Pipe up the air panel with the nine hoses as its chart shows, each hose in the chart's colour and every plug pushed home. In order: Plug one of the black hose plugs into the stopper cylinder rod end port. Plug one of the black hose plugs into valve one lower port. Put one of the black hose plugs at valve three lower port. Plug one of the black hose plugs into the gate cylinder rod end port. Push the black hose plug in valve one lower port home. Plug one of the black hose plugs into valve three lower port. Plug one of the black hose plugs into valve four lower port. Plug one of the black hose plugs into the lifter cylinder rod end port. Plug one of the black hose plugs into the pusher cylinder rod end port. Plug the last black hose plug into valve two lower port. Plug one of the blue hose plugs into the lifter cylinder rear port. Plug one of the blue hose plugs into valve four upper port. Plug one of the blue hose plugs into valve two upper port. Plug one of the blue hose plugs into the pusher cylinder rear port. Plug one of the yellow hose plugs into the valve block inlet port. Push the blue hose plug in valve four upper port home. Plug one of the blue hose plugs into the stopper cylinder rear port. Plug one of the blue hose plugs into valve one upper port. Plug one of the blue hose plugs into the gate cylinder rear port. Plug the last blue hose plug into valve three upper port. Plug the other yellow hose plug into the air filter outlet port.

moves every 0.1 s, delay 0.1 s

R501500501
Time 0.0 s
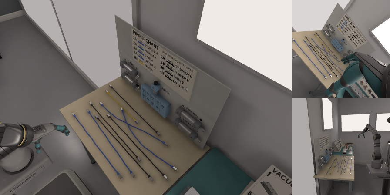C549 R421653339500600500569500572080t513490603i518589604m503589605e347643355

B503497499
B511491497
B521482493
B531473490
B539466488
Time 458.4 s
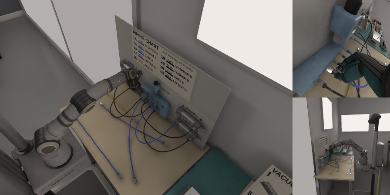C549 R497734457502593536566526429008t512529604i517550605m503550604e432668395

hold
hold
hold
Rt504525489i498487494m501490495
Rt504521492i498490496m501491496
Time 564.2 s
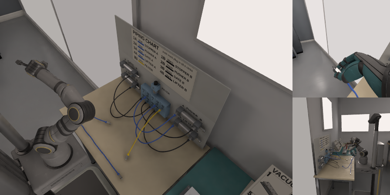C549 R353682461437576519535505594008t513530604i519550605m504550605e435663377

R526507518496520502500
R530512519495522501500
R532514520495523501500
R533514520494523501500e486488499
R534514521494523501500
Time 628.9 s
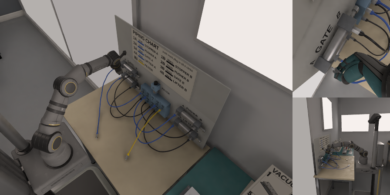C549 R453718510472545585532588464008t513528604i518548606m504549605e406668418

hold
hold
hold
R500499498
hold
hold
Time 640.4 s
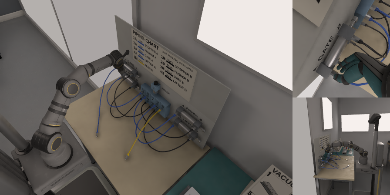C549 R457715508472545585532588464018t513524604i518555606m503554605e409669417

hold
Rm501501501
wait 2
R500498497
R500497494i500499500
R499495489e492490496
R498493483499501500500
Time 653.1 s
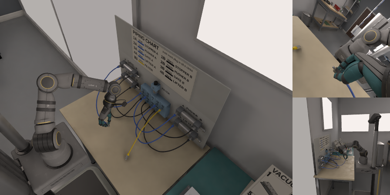C549 R446734410505599491437496423008t514528604i516549605m503548605e387664419

R522488504498481499500
R522489504498481499500
R523489505498481498500
R522489505498481498500
R522489505498481498500
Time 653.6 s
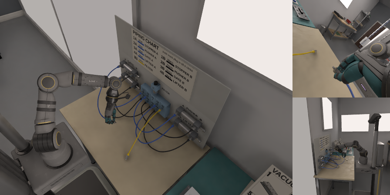C549 R455729412509599489459494409008t513528604i516548605m503548605e387664419

R522489505498481499500
R523489505498480498500
R523489505498481498500
R523490505498481498500
R523490506498481498500
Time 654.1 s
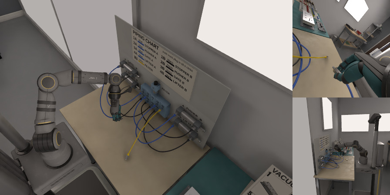C549 R464725414514598490484492402008t513528604i516548605m503548605e387664418

R523491508498481498500
R522493510498481498500t500523490i501485494m501492496
R522496513499482498500
R522498515499482498500
R522499516499482497500i498487495m500491495
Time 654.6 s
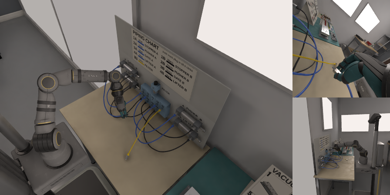C549 R473722418519598491510489401008t513527604i519548605m504548605e388663418

R522500517499482497500
R522500518499482497500
R522500518499483497500
R522500518500483497500
R522501518500483497500
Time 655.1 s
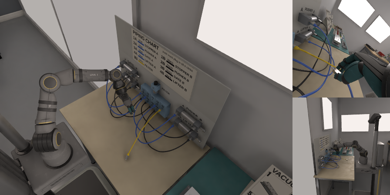C549 R482722425524597495533487407008t512527604i519548605m504548605e389664419

R522502518500483497500
R523505520500484497500
R524509522500485497500
R525514525501486497500t502524490
R525516526501487497500
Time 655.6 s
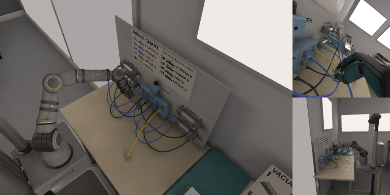C549 R491723433528596501553485416008t512527604i519548605m504548605e392666420

R523517525501489498500
R521516522501491499500
R518514518501494499500
R515512515501496499500
R513510512t503524490
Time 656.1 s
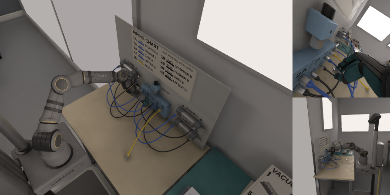C549 R499729443530595505564484425008t512527604i519548605m504548605e399672424

R512509511
R511508508
R509507507
R507505505
R505503504
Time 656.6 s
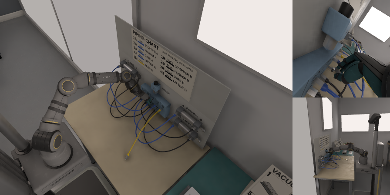C549 R504734448531595506565484426008t513527604i519548606m504548605e404678425

hold
hold
R501500500
Rt504524489
hold
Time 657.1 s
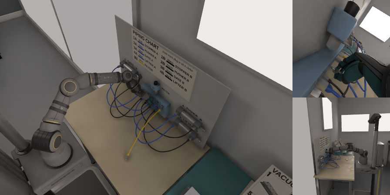C549 R505734449531595507565484426008t513527604i519548606m504548605e405679425

hold
R501499501t502521492i497487495m500492496
R501499502t502519492i498488495
R501499503t501518493i498488495
R502499503i499489495m500494497
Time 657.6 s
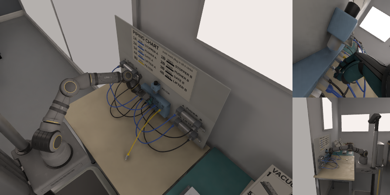C549 R505734449531595507565484426008t515528604i518549606m504548605e405679425

Rt500517494i499489496
hold
Rt500516494i500489496
hold
hold
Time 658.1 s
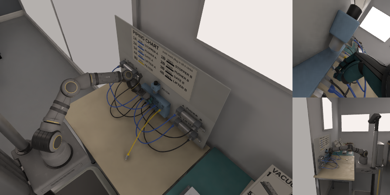C549 R506734450531595507565484426008t515527604i518549606m504547604e406680425

R500500500
R499500501
hold
R500500501
R501499501
R502499501t499516495i499490497m500495498
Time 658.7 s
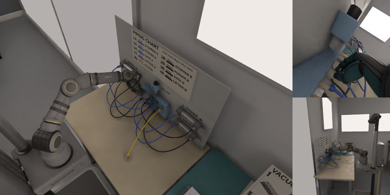C549 R505734450531595507565484426008t515527604i518549606m504547604e406680426

R503499501
Rt499516494i499490496
hold
R501500500
hold
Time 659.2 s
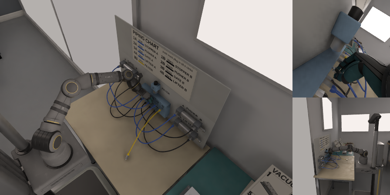C549 R506734451531595507565484426008t513527604i518549606m504548605e407680426

hold
hold
R502500501t500515495i500491497
Rt500514495i500492497m500495498
R502499501
hold
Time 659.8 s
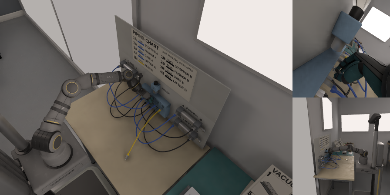C549 R506734451531595507565484426008t513527604i518549606m503548605e407681426

R501498500
R501498500
hold
R501498501
R501497501
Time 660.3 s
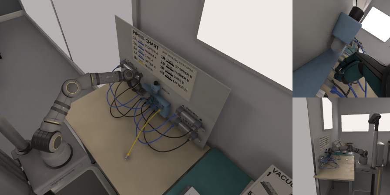C549 R506734451531595506565484426008t513527604i518549606m503548605e407681426

hold
hold
hold
hold
hold
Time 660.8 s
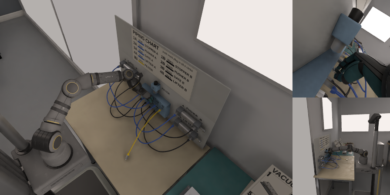C549 R506733451530595506565484426009t513527604i518549606m503548605e407681425

R502498501t501513496i499493498
Rt500512496m501496498
R502498500
R502498500
R502498500
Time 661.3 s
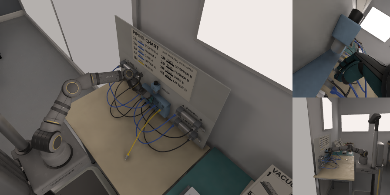C549 R506733451530595506565484426009t512527604i518549606m504548605e407681425

Rt502511497
Rm500495498
hold
hold
R502499501t503520492i500489495m500493497
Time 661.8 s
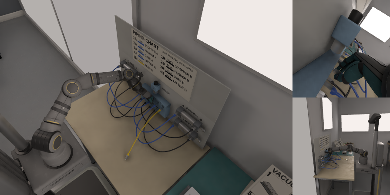C549 R507733451531595506565484426009t512527604i517549606m504548605e408681425

R503499502t505529486i499482492m500490495
R504499503t505531484i499481491m500489495
R504499503
R504499503
R504499503t506530485i500480491m502488494
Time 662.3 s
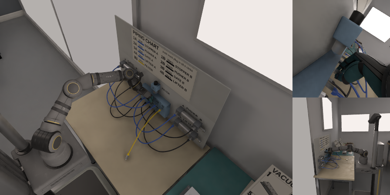C549 R507733452530595506565484426007t511528604i516549605m502548605e408681425

hold
hold
hold
hold
R504499504t508532483i499479490
Rt508533482i499479489m501487493
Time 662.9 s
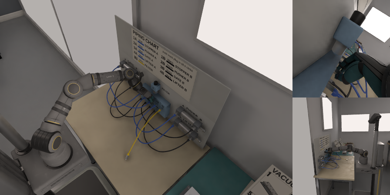C549 R507733452530595506565484425007t511528604i517548606m503548605e409682425

R505500505
R505500505m502487493
R506500505
R505500505
hold
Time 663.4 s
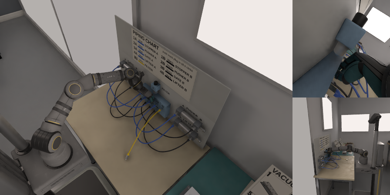C549 R508733453530595506565484425007t511528604i516548605m502548605e410683425

R504500504
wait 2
R503501502
R502501501
R501500500
R501500499
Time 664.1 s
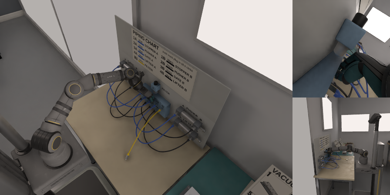C549 R508733453530595506565484426007t511528604i516548605m502548605e410682425

R500500498
R500500498
R500500498
hold
hold
hold
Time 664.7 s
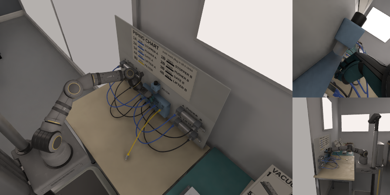C549 R508733452531595507565484426007t512528604i516548605m502548604e409682425

Rt503518493i500489496m501494497
R501499499t499500500i500499500m500499500
R499497497t500499500i500501500m500501500
R495494495t500499500i500502500m500502500
R492492494t500499500i500502500m500502500
R491491494t500499500i500503500m500503500
R494494495t500497500i500503500m500503500
Rt500499500i500503500m500503500
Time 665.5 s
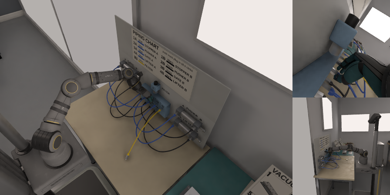C549 R506731451531595507565484426013t512525604i517551606m502550605e406679425

Rm501503500
R500499499i501501500
hold
hold
R499497498
R497494497i500501499
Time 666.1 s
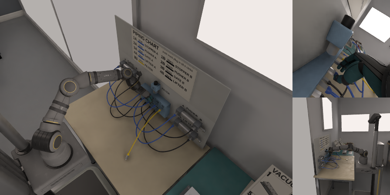C549 R505730450531595507565484426018t512524604i517554606m503554605e405678425

R494489494m500501500
R491485492500498501500i500501500
R489482488500496502500
R487480485500492503500
R487481482500488505500
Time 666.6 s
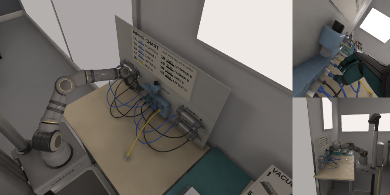C549 R502725447530595508567485427019t512524604i517555605m503555605e402673423

R486483480500484506500
R486484479500481507500
R486485478500479508500
R486486478500478509500
R486487478500478508500
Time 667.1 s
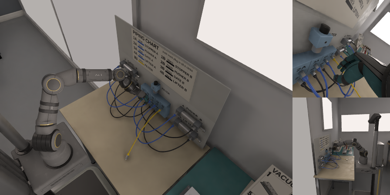C549 R495718439517598514585492448019t512524604i517555605m503555605e395656410

R487488479500478507500
R487490480499478506500
R489494481498477504500
R490497482497476503500
R491500482496476501500
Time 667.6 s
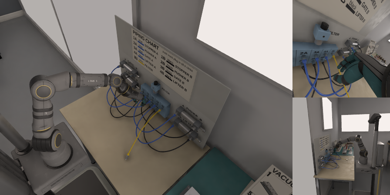C549 R490714431505599515597499477019t512524604i517555605m503555605e395646393

R492500483496476500500
R493501482496476499500
R493501482496476499500
R492501483496475499500
R492501483495475500500
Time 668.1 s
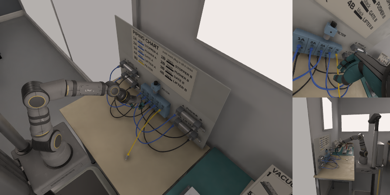C549 R487715424502599511600497508019t512524604i517555605m503555605e395643382

R492502483495475500500
R492502483496475499500
R492502483496475499500
R492502483496475499500
R492502483495476499500
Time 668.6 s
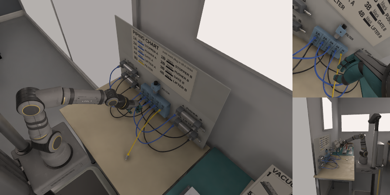C549 R484716418500600505591498541019t512524604i517555605m503555605e394642372

R492503483495475499500
R492504482496475499500
R493506482497475498500
R493507482498475497500
R494508481498475497500
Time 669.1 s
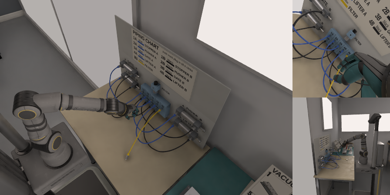C549 R480717410501600500572499569019t512524604i517555605m503555605e394642368

R494509481498475496500
R494509480498475496500
R494509481498475496500
R494510480499475496500e508503522
R494510481499475496500
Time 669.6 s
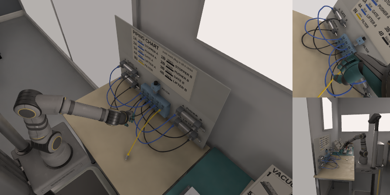C549 R477721402507600499542498591019t512524604i517555605m503555605e395642372

R494510481499475495500
R494509481499475495500
R494510480499475496500
R494510480498475496500
R494511480498475496500
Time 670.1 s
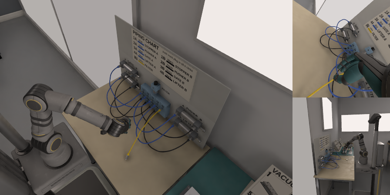C549 R475725395513599501511498599019t512524604i517555605m503555605e400644379

R494512480499476496500e522509516
R495513480499476496500
R496515480500476496500
R496516480501476495500
R497518480502476495500
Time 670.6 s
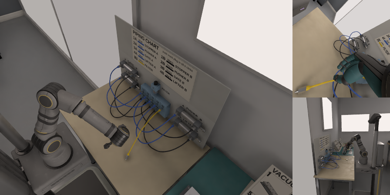C549 R473730387518598505478499597019t512524604i517555605m503555605e408647385

R497519480502476494500
R497520479502476494500
R497520479502476495500e522509485
R497519480502478496500e515501462
R498517482502480496500e507496444
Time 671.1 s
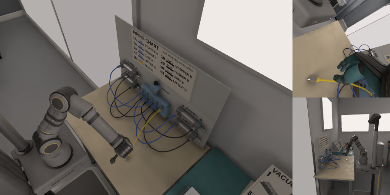C549 R472738379522596515447499585019t512524604i517555605m503555605e419652385

R499515483502481495500e501496435
R500513484502482494500e498500434
R501513485502482494500t501499500e498505437
R503513488502482494500e500510445
R504515492502483494500i500501500m500501500e502514453
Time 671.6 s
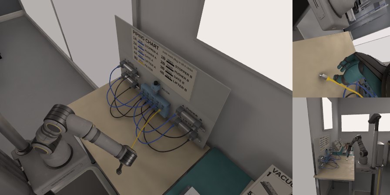C549 R471746372522594524425501566019t513523604i517555605m503555605e421653357

R504516497502486495500e504515464
R505515501501489496500e506514474
R504512503501492497500
R503509503501495498500
hold
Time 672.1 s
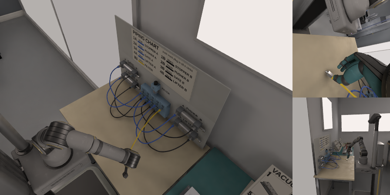C549 R472751371523593529416504554021t513523604i517556605m503556605e424658347

hold
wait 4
R500500502
hold
hold
hold
